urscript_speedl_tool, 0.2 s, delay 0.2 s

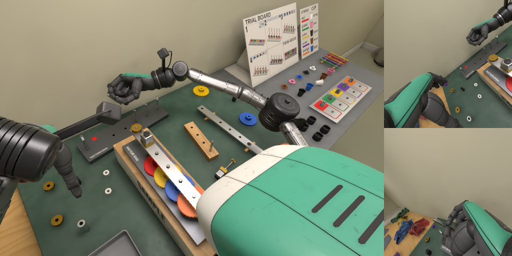R -198 444 478, -53 38 -76, -83 -5 55, 0, tips 18 37 106, 19 55 108, 6 44 64, -10 42 57, -21 41 52. L -212 373 210, 0 100 0, 62 0 -78, 96, tips 15 12 123, 21 -106 124, 4 -106 125, -13 -107 122, -28 -104 102. Base. Camera 621, 6 75 66, 100 -8 0

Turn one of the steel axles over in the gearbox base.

speedl(in_tool([0.003, -0.003, -0.002, 0.00, 0.06, 0.02]), a=5) # right
rq_move(255) # right
set_thumb([0.000, 0.000, 0.000]) # right
set_index([0.000, 0.000, 0.000]) # right
set_middle([0.000, 0.000, 0.000]) # right
set_ring([0.000, 0.000, 0.000]) # right
set_little([0.000, 0.000, 0.000]) # right
speedl(in_tool([0.000, 0.000, 0.000, 0.00, 0.00, 0.00]), a=5) # left
rq_move(0) # left
set_thumb([0.000, 0.000, 0.000]) # left
set_index([0.000, 0.000, 0.000]) # left
set_middle([0.000, 0.000, 0.000]) # left
set_ring([0.000, 0.000, 0.000]) # left
set_little([0.000, 0.000, 0.000]) # left
set_base([0.000, 0.000, 0.00])
